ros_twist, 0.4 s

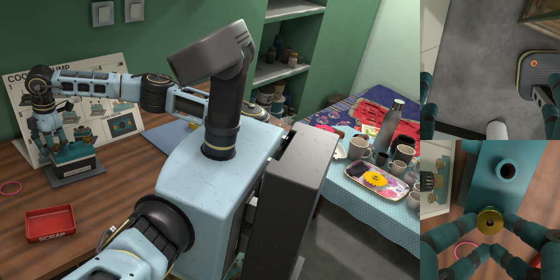R 612 -93 115, 0 0 -100, -99 15 0, 19, tips 19 -18 130, 19 18 131, -19 6 130, -19 -6 130. L 337 472 221, 0 0 -100, 0 -100 0, 112, tips 19 66 131, 19 -66 131, -19 -66 131, -19 66 131. Base. Camera -160 576 811, 32 -78 -55, -89 -44 11

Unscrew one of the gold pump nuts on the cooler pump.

right_twist: {linear: {x: -0.018, y: -0.001, z: 0.000}, angular: {x: 0.00, y: 0.00, z: 0.96}}
right_gripper: {position: 0.004}
right_thumb: {thumb_x: 0.000, thumb_y: 0.000, thumb_z: 0.000}
right_index: {index_x: 0.000, index_y: 0.000, index_z: 0.000}
right_middle: {middle_x: 0.000, middle_y: 0.000, middle_z: 0.000}
right_ring: {ring_x: 0.000, ring_y: 0.000, ring_z: 0.000}
left_twist: {linear: {x: 0.000, y: 0.000, z: 0.000}, angular: {x: 0.00, y: 0.00, z: 0.00}}
left_gripper: {position: 0.112}
left_thumb: {thumb_x: 0.000, thumb_y: 0.000, thumb_z: 0.000}
left_index: {index_x: 0.000, index_y: 0.000, index_z: 0.000}
left_middle: {middle_x: 0.000, middle_y: 0.000, middle_z: 0.000}
left_ring: {ring_x: 0.000, ring_y: 0.000, ring_z: 0.000}
cmd_vel: {linear: {x: 0.000, y: 0.000}, angular: {z: 0.000}}
